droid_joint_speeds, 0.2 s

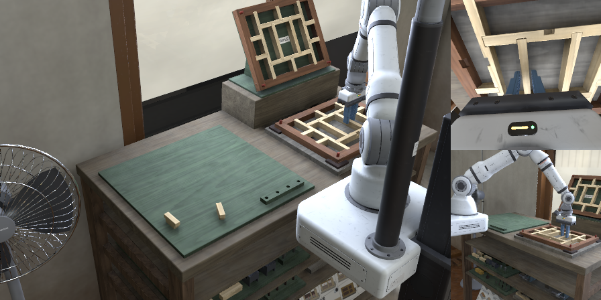R joints 45 49 91 3 37 -47, 528 -421 51, 1 0 -100, 0 100 0, 23. Torso joints 588. Camera -490 996 996, 65 -53 -54, -63 -78 1

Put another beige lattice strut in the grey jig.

[-0.08, -0.33, 0.22, -0.01, 0.11, 0.09, 0.76, 0.000]
